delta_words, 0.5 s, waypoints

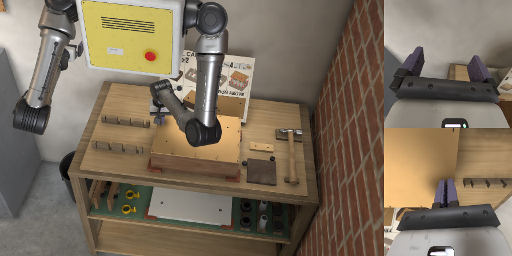R -66 1278 1250, -1 100 -1, -100 -1 -8, 4. L -451 1025 1415, 7 22 97, 99 8 -9, 94. Base. Camera 1416, 4 73 69, 100 -5 0

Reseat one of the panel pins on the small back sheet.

R right 1 near 1 tipaway 1 cw 11 tipright 1 open 3 L right 0 B500500500
